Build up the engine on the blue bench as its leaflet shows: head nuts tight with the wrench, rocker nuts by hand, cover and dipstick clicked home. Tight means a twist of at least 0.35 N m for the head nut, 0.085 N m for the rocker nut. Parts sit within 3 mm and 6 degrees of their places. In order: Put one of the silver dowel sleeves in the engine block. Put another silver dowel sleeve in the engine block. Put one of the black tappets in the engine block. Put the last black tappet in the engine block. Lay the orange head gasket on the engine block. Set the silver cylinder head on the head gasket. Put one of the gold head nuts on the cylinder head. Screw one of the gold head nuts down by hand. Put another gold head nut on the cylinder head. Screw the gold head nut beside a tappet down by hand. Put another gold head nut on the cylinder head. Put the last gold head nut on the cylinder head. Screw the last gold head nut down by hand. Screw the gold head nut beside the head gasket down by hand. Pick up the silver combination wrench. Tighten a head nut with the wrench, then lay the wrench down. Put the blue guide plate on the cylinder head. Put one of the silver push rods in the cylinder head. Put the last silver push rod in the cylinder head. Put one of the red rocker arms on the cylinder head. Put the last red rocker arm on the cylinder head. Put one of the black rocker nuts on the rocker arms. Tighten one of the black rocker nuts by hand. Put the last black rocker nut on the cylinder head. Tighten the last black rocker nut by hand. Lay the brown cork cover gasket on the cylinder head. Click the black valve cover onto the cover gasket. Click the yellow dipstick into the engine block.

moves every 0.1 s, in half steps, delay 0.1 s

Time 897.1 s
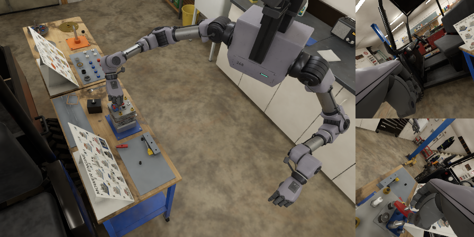C552 R439760471484597484554495416017t515530624i522563625m505563624r488542558l472540552e496698542 L627757342470594482561534572000t521456580i520453625m505456574r489460566l473463560e714721427

R500476500t500494500i501506500m500506500r500499504l500499504
R500482500t500496500m500505500r500500503l500499504
R500488500
R500494500
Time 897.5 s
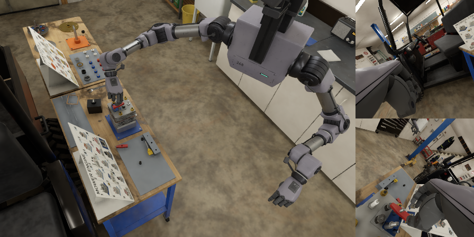C552 R439756471484597484554496416031t515524624i523570625m505570625r489540565l473538558e495694544 L627757342470594482561534572000t521456580i520453625m505456574r489460566l473463560e714721427

hold
hold
R500498500
R500490500e500490500 L500490500e500490500
R500474500e500474500 L500472500e500472500
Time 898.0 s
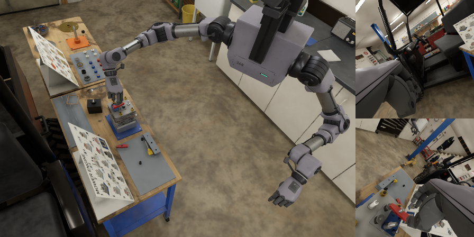C552 R439755471484597484554495416032t515523624i523571625m505570625r489540566l473538559e495694544 L627757342470594482561534572000t521456580i520453625m505456574r489460566l473463560e714721427

R500458500e500458500 L500456500e500458500
R500452500e500454500 L500454500e500452500
R500458500e500458498 L500460500e498458502
R500474500 L500474500
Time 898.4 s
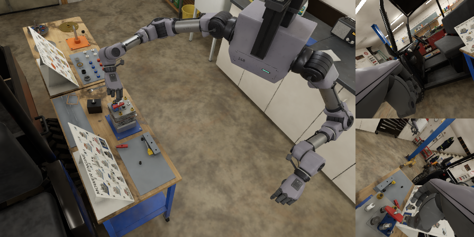C552 R439747471484597484554495416032t515523624i523571625m505570625r489540566l473538559e494686545 L627750342470594482561534572000t521456580i520453625m505456574r489460566l473463560e714713427

hold
hold
hold
hold
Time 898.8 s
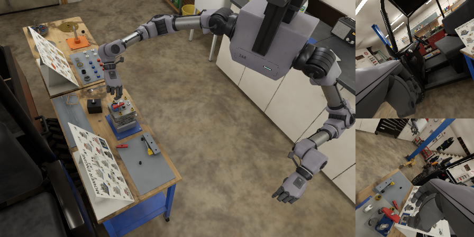C552 R439744471484597484554495416032t515523624i523571625m505570625r489540566l473538559e494683545 L627746342470594482561534572000t521456580i520453625m505456574r489460566l473463560e714710427

hold
R491506496500508500500
R481514490502516500500
R472522484504526499500
R469526478503532497500
